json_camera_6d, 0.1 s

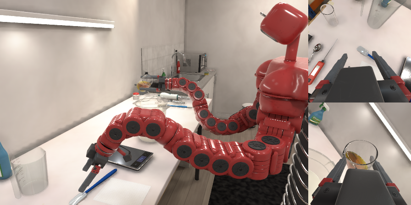R -70 -115 1273, -100 -4 8, 7 -90 43, 70. L -238 257 741, -56 77 32, -14 -47 87, 80. Camera 578, -1 -96 -29
{"right": {"position": [-0.070, -0.115, 1.273], "rotation": [-0.052, -0.435, -0.899, 0.070, -0.899, 0.431], "gripper": 0.070}, "left": {"position": [-0.238, 0.257, 0.741], "rotation": [-0.820, -0.439, -0.368, -0.141, -0.469, 0.872], "gripper": 0.080}}

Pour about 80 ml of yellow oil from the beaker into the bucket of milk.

{"right": {"position": [-0.070, -0.117, 1.272], "rotation": [-0.016, -0.362, -0.932, 0.111, -0.927, 0.358], "gripper": 0.060}, "left": {"position": [-0.238, 0.257, 0.741], "rotation": [-0.819, -0.439, -0.368, -0.141, -0.468, 0.872], "gripper": 0.080}}
